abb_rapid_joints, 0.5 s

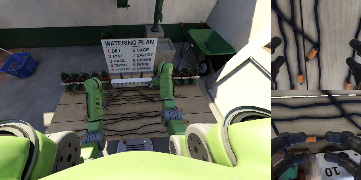R joints 4 -2 48 65 133 142 34, 528 -192 75, 3 14 -99, 0 99 14, 25, tips 18 -20 130, 18 20 130, -18 20 130, -18 -20 131. L joints 5 -22 52 83 120 149 112, 427 225 57, 0 -2 -100, -100 3 0, 111, tips 18 63 147, 18 -64 147, -18 -64 147, -18 64 147. Torso joints 720. Base. Camera 102 -4 752, 53 -3 -85, -6 -100 0
T_ROB_R: MoveAbsJ [3.8,-1.6,47.6,65.4,133.2,141.8,33.7], vmax, fine, tool0;
T_ROB_R: g_MoveTo 24.8;
T_ROB_R: Set_thumb [18.3,-20.4,130.4];
T_ROB_R: Set_index [18.4,20.4,130.2];
T_ROB_R: Set_middle [-18.4,20.2,130.5];
T_ROB_R: Set_ring [-18.4,-20.4,130.5];
T_ROB_L: MoveAbsJ [5.4,-22.2,52.4,83.0,120.1,149.3,112.0], vmax, fine, tool0;
T_ROB_L: g_MoveTo 110.9;
T_ROB_L: Set_thumb [18.0,62.6,146.7];
T_ROB_L: Set_index [18.4,-64.3,147.4];
T_ROB_L: Set_middle [-18.4,-63.7,147.0];
T_ROB_L: Set_ring [-18.4,63.8,147.1];
Set_torso [719.5];
Set_base [0.0,0.0,0.0];

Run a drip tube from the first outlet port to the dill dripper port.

T_ROB_R: g_MoveTo 25.2;
T_ROB_R: Set_thumb [18.3,-20.6,130.3];
T_ROB_R: Set_index [18.4,20.5,130.1];
T_ROB_R: Set_middle [-18.4,20.5,130.9];
T_ROB_R: Set_ring [-18.4,-21.0,130.7];
T_ROB_L: MoveAbsJ [7.1,-24.3,55.3,80.4,122.2,146.6,93.9], vmax, fine, tool0;
T_ROB_L: g_MoveTo 81.8;
T_ROB_L: Set_thumb [18.1,50.7,146.9];
T_ROB_L: Set_index [18.4,-44.4,146.5];
T_ROB_L: Set_middle [-18.4,-43.1,145.0];
T_ROB_L: Set_ring [-18.4,43.3,145.5];
Set_base [-0.1,0.0,0.0];
